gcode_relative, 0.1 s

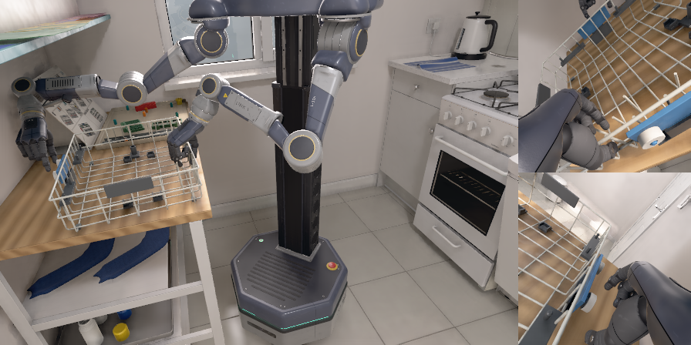R 537 -506 917, 7 17 -98, 63 76 17, 44, tips 15 7 125, 15 89 126, 6 43 75, -10 41 66, -22 39 59. L 331 -163 897, 0 0 -100, -76 65 0, 10, tips 15 -29 124, 15 -64 125, 6 -43 75, -10 -40 66, -21 -39 59. Base. Camera 924 474 1328, -73 -47 -50, -51 86 -6

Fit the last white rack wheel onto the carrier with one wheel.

T1 G91 G1 X0.0 Y0.0 Z0.0 A0.0 B0.0 C0.0 S29.6
T1 M100 (thumb) 0.1 3.5 0.7
T1 M100 (index) 0.0 -2.4 0.8
T2 G91 G1 X0.0 Y0.0 Z0.0 A0.0 B0.0 C0.0 S9.1
